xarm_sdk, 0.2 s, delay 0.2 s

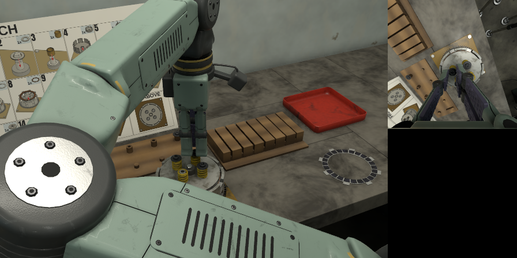R 651 8 122, 0 0 -100, -81 59 0, 16. Base. Camera 167 286 538, 71 -41 -57, -51 -86 -3
arm.set_servo_cartesian([651.1, 7.5, 122.2, 180.0, -0.1, -126.1])
arm.set_gripper_position(114)
base.move(0.0, 0.0, 0.0)

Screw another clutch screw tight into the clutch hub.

arm.set_servo_cartesian([650.6, 8.0, 122.0, 179.9, -0.1, -76.5])
base.move(-0.1, 0.0, 0.0)
